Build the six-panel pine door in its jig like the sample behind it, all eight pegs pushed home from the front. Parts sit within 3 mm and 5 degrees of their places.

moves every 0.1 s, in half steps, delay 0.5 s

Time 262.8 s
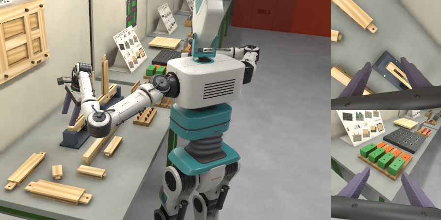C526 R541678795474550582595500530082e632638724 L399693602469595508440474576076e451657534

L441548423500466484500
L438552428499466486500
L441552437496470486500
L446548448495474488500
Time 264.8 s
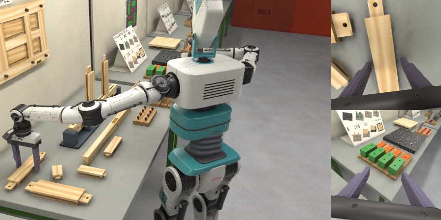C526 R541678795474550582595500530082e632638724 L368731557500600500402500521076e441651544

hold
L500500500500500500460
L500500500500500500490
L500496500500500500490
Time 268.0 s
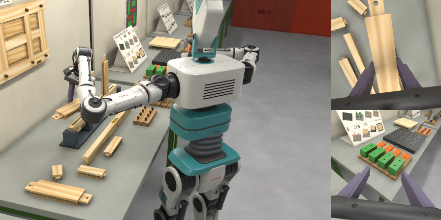C526 R541678795474550583595500530082e632638724 L411677608478598505411479541052e444644538

L537474597495524527500e467456607
L536476599494524528500e478452617
L535478600493524530500e490446620
L532480601491524529500e507432615
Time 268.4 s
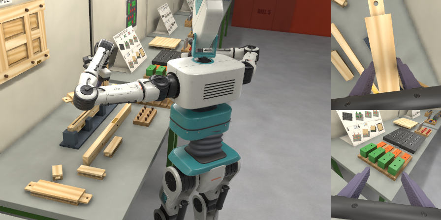C526 R541678795474550583595500530082e632638724 L421669631460591509427462558052e432636558

L530482600490524531500e525420611
L529484602489524533500e541416610
L526486605487522534500e557416610
L523488605487522534500e575420606
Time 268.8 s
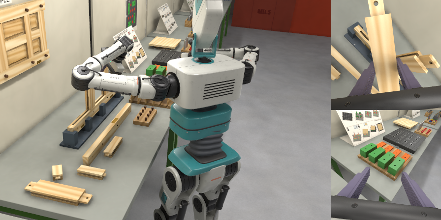C526 R541678795474550583595500530082e632638724 L429664653443581513448452571052e427625584

L521490604486520535500e580442604
L519492605483520536500e578474605
L516498606481518535500e572500602
L511504606480516537500e572518598
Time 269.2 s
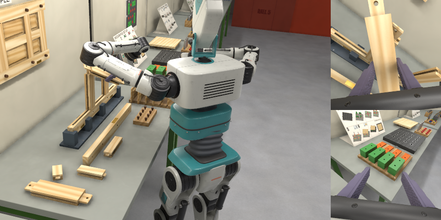C526 R541678795474550583595500530082e632638724 L435661673429568516471450582052e432611603

L506508608479516539500e573532592
L501512607478514536500
L494520604478510536500
R500500500 L486528602478510536500
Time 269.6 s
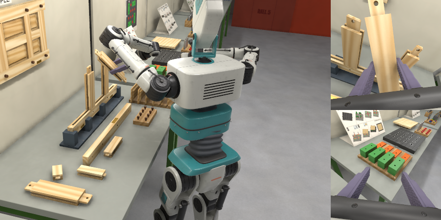C526 R541678795474550583595500530082e632638724 L439659696415549519496457590052e449599627

L478536597479508534500e548598558
L471542589480506533500e533620545
L463546573483506527500e522620530
L462544554487504520500e518604517
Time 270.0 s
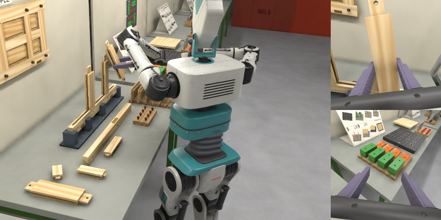C526 R541678795474550583595500530082e632638724 L440661720406527521514474596052e465605648

L474528527493502510500e512560507
Le498518499
hold
L495502497
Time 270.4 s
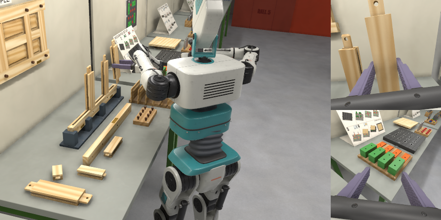C526 R541678795474550582595500530082e632638724 L435669740403506522522494597052e478627662

hold
L496502498
L495508497499498502500
L493514496
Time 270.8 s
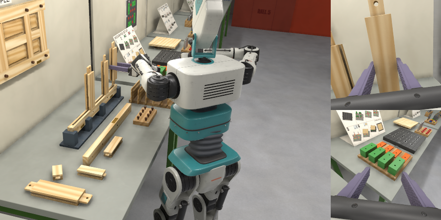C526 R541678795474550582595500530082e632638724 L431673746403500524524500597052e481641664

L496518498e498520499
L498518499502500501500e498526499
L498528499e502534496
L498534499e504540497
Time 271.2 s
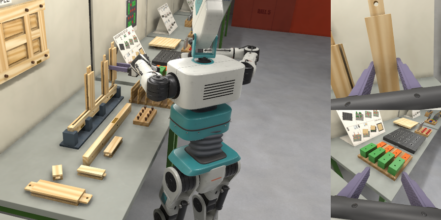C526 R541678795474550582595500530082e632638724 L430674745403500524524500597052e480641664

L498534499e505540496
L498528499e506536497
L498516499
hold
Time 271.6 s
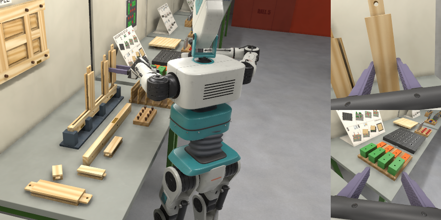C526 R541678795474550583595500530082e632638724 L430678745403500523523500597052e480645663

hold
L496506498498500499522
hold
hold
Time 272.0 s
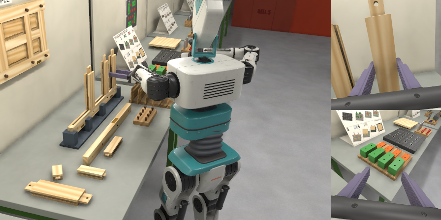C526 R541678795474550583595500530082e632638724 L430685745403499523523500597052e482653663

L498506499
hold
hold
R500482500 L521500495
R500450500 L554500488e504504502
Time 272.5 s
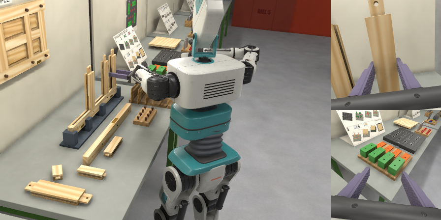C526 R541678795474550583595500530082e632638724 L430685745403500523523500597052e481654663

R500422500 L578498474502500496500
R500408500 L584496454504500488500
R500404500 L572490434509500480500e455456492
R500404500 L552490419511500472500e439444483
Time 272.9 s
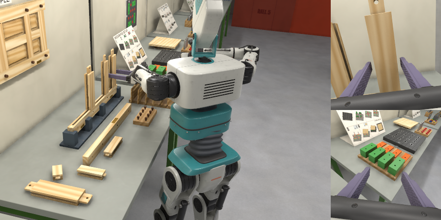C526 R541678795474550582595500530082e632637724 L430685745403500523523500597074e482654663

R500404500e496478498 L534490407512498465500e441416480
R500404500e488460496 L521490398512496461500e443398472
R500408500 L507492393510494460500e437408457
R498412499 L497494392511492458500e431418443
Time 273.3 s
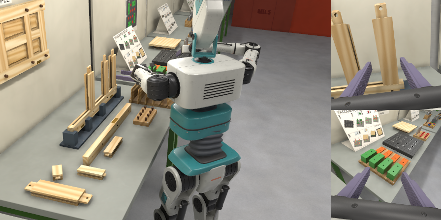C526 R541660795474550583595501530082e632630724 L447685737403506524524497597074e476649662

R500436500 L488496391511490458500e436422434
R500468500 L482496393510488460500e436424420
L478498393507488461500e426442401
L471498394506488460500e419472384
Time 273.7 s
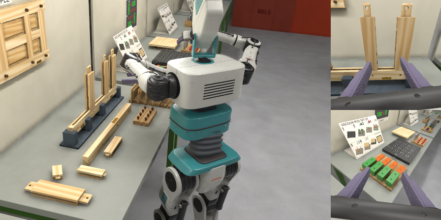C526 R541642795474550582595501530082e631625723 L454683720407525526523484596074e465634657

L464498397506488460500e419494368
L461498400506486463500e429508358
L457498402505486466500e440518345
L451498406503488470500e456532336
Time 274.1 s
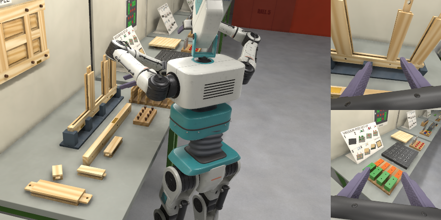C526 R541628795474550582595500530082e628618722 L452682697417550526512469595074e451617642

L446498410502490471500e475546335
L442500412501490473500e493558340
L435500418501490478500
L430500424501492485500
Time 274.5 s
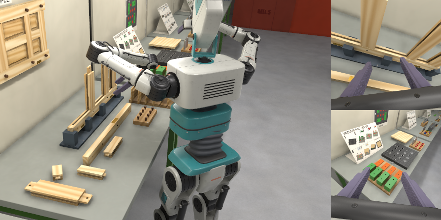C526 R541628795474550582595500530082e628618722 L445681674433570524494463593074e433614614

L421498431500494491500
L412500439498496495500
L410502452
L416504466
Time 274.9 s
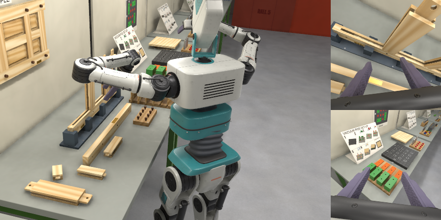C526 R541628795474550582595500530082e628618722 L434680654448583521479464591074e428624577

L436504479
L469502490
hold
hold
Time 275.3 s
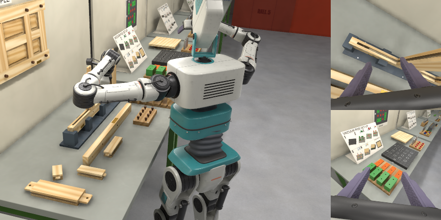C526 R541628795474550582595500530082e628618722 L417680639456587520472466590074e434638553

hold
hold
hold
B500500507
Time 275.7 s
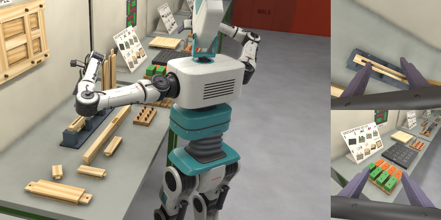C526 R541628795474550582595500530082e628618722 L403681633456588519472466590074e437642548

B500500519
R497500501 B500500533
R496500500 L499500497 B500500545
R496500498 L499500497 B500500556
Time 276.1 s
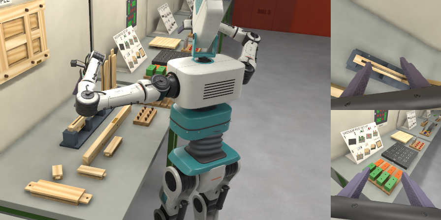C526 R541628795474550583595500530082e628618722 L403681633455587519472466590074e437642548

B500500564
R498498499 B500500570
L499500497 B500500572
B500500572
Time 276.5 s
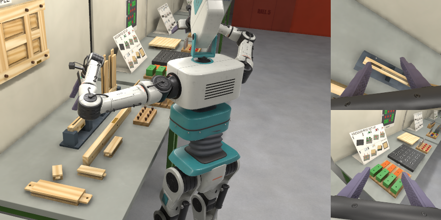C526 R528628793468550580593500537082e622618726 L402681622454587516466466588074e440642541

L500500500 B500500568
B500500562
B500500554
B500500543
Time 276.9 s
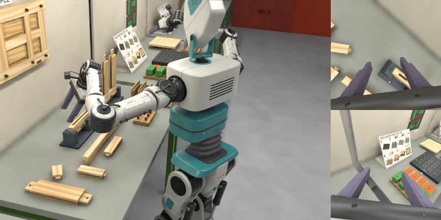C526 R486628781450550571582500557082e591618737 L403681585452587505447466577074e461642514

R502500501 B500500530
R504502502 L501500503 B500500515
R504502505 L500500504 B501500508
R503500504 B505500514
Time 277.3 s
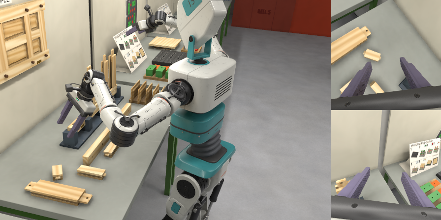C526 R457628765439550561571500570082e571618740 L410681558451587497434466567074e477642499

R498500499 B510500530
L497502496 B514501546
R495502497 B517501558
R497500496 B520501565
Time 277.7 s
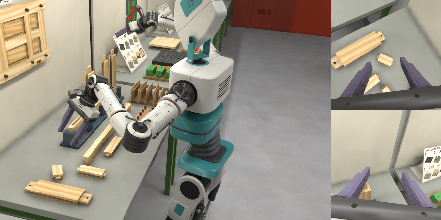C526 R446628757434550556565500576082e558618741 L415681546452587493429466561074e488642492

B521501568
L500500500 B521501566
B519501560
B515501551
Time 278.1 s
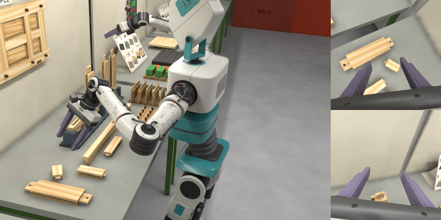C526 R427628746429550549557501582082e544618742 L418681533453587487423466554074e495642488

B511501539
R504498502 B507500523
R503498504 L499500502
R503500506 L498500504
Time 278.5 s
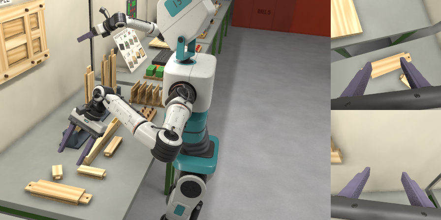C526 R393628719420550533539500592082e509618739 L428681509456587478414466537074e513642480

hold
L500500500
hold
hold
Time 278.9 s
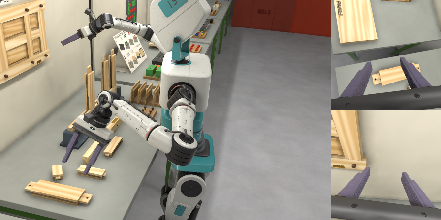C526 R379628703417550525529500596082e488618734 L435681498459587474410466528074e524642477

hold
L497498510511486506500
L493498521522472510500
L488504527528466511500
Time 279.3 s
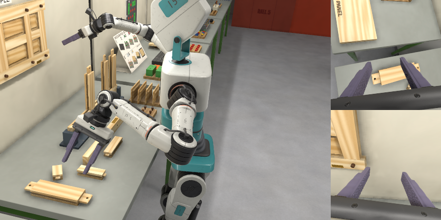C526 R380628704417550525530500596082e489618734 L434681498459587474410466528074e523642477

L480514528530462512500
L477524526533462511500
L473528524533462511500
L472532523533460511500
L469536524532460508520
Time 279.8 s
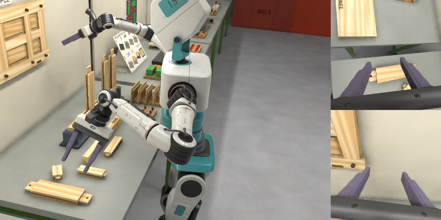C526 R380628704417550525530500596082e489618734 L433681501458588478409459512074e522641478

L469538524533462506500
L469540524533462506500
L468546521534460505500
L467548523534460505500
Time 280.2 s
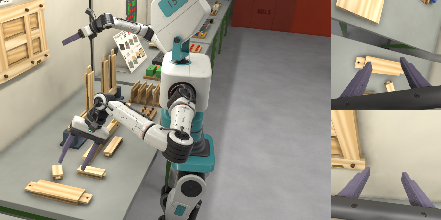C526 R380628704417550525530500596082e489618734 L429685506456589486414454479074e521641478

L468550521534462505500
L468552521535462503500
L468558521536462501500
L469562520534462500500
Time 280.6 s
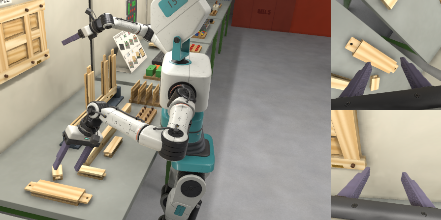C526 R380628704417550525530500596082e489618734 L422694512455589494428459443086e517639478

L474564518530466500500e470498509
L481558515525472500500e475498509
L489534508514484499500e486498506
hold
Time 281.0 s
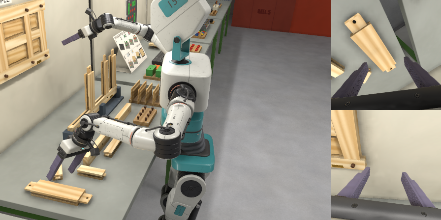C526 R380628704417550525530500596082e489618734 L413707517453588504454480414094e510638479

hold
hold
L500518500
L500536500500500500500
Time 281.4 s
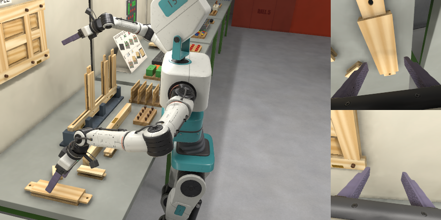C526 R380628704417550525530500596082e489618734 L408719520451587511474498403094e505638481

L501542498
L501538498
L500524500
hold
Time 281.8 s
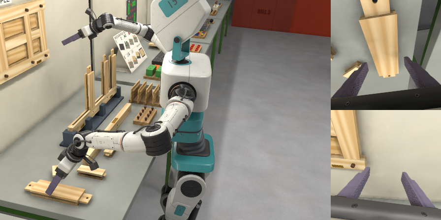C526 R380628704417550525530500596082e489618734 L408720521452587512476500403094e504638481

hold
L500500500500500500460
L500500500500500500460
L500500500500500500460
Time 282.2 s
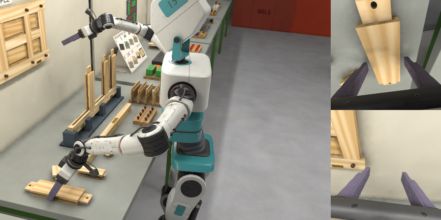C526 R380628704417550525530500596082e489618734 L408728521452587512476500403094e502639482

hold
L500500500500500500460
L500500500500500500490
L500496500500500500490
L500480500500500500490
L500458500
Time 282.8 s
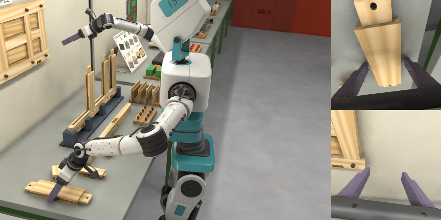C526 R380628704417550525530500596082e489618734 L408729521452587511476500403073e501640482

L500446500
L500448500
L500468500
L500490500
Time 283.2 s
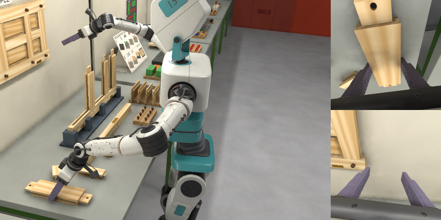C526 R379628704417550525530500596082e489618734 L408729520452587511476500403070e502639482

hold
hold
hold
hold
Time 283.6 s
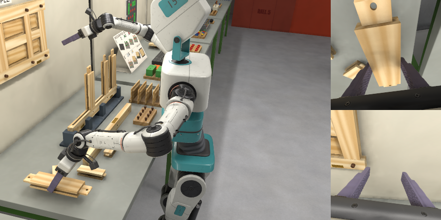C526 R380628704417550525530500596082e489618734 L408718521452587511476500403070e505639481

L490474519492516507500
L478450541483532511500
L478440554477540513500
L480444558476542515500e476478510
L484448560475542516500
L488452561475544516500
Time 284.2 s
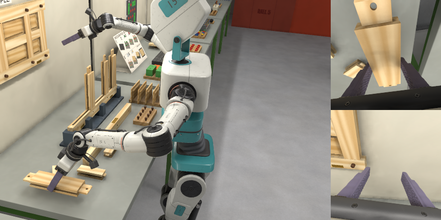C526 R379628704417550525530500596082e489618734 L408718521451587511475499403070e505638480

L491456563474544515500
L491458563473542517500
L494462562471540516500
L496464562471540516500
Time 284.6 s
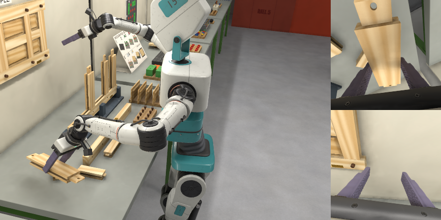C526 R379628704417550525530500596082e489618734 L403704534445583513445476420070e499634483

L496464562471540516500
L496466562471540516500e466474525
L498468563470540518500e467468528
L500468564468540517500e467472528
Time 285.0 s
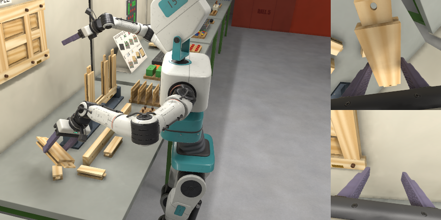C526 R379628704417550525530500596082e489618734 L401696547440579514429456445070e495632485

L501470562468538517500e464476533
L501472562468538517500e466474534
L501474562468538517500e468468539
L501474562467536519500e468466542
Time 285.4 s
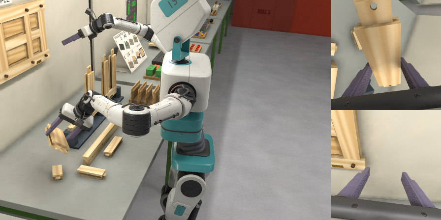C526 R379628704417550525530500596082e489618734 L400688560436575515424438480070e488627489

L503476563465534518500e466468547
L504476561465534518500e467472548
L502478560465534518500
L504480561463534519500
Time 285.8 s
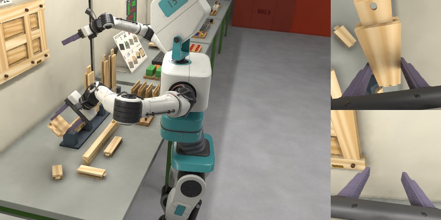C526 R380628704417550525530500596082e489618734 L400682576430570517434429524070e478619498

L504480561463534519500
L504482561463532519500
L503486558463532519500
L505486559463532519500
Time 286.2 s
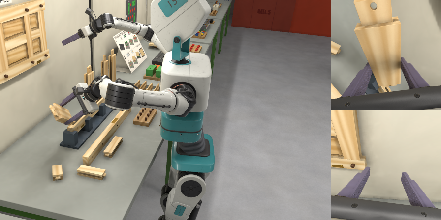C526 R379628704417550525530500596082e489618734 L400677588426565517452431554070e473613506

L506488557463530519500e489466567
L506492557460528519500
L505496555460528519500
L506502553461528518500
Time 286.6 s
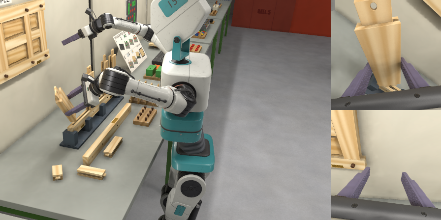C526 R380628704417550525530500596082e489618734 L401673603422559519482449584070e466605522

L505506546464526517500
L503508536469520515500
L503506520484512509500
hold
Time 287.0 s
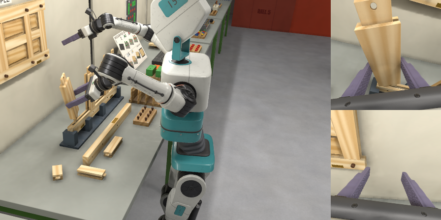C526 R380628704417550525530500596082e489618734 L402671616418554519508477597070e463599537

hold
hold
L500508500
L500516500
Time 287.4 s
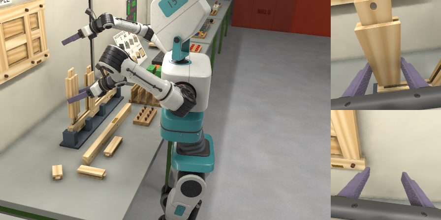C526 R380628704417550525530500596082e489618734 L403673624415549520523500597070e462597547

L500518500
L500518500
L500526500
L500534500
